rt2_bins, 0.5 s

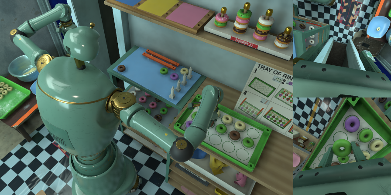R 339 -540 99, 0 0 -100, 66 75 0, 53. L 406 420 169, 0 0 -100, 1 100 0, 110. Base. Camera -356 -700 1105, 51 38 -77, 56 -83 -3

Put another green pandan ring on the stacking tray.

0 126 124 74 128 127 127 146 128 128 128 128 128 128 0 128 128 128
